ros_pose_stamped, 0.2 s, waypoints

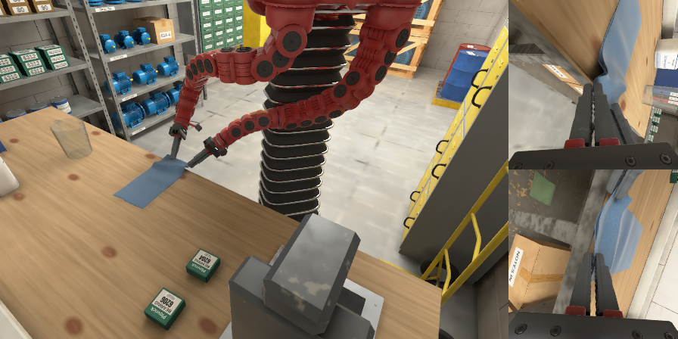R -15 -598 909, 74 -31 -59, 55 -23 80, 5. L 57 -522 913, 7 -82 -57, 5 -57 82, 3. Camera 976 -476 1583, -77 19 -62, 22 98 2
right_pose: {position: {x: -0.0145, y: -0.5976, z: 0.9088}, orientation: {x: 0.744, y: 0.493, z: 0.251, w: 0.374}}
right_gripper: {position: 0.0046}
left_pose: {position: {x: 0.0570, y: -0.5217, z: 0.9127}, orientation: {x: 0.885, y: 0.040, z: 0.018, w: 0.464}}
left_gripper: {position: 0.0026}

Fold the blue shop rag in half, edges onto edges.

right_pose: {position: {x: -0.0142, y: -0.5976, z: 0.9588}, orientation: {x: 0.747, y: 0.494, z: 0.247, w: 0.371}}
right_gripper: {position: 0.0039}
left_pose: {position: {x: 0.0573, y: -0.5216, z: 0.9627}, orientation: {x: 0.887, y: 0.039, z: 0.021, w: 0.460}}
left_gripper: {position: 0.0032}
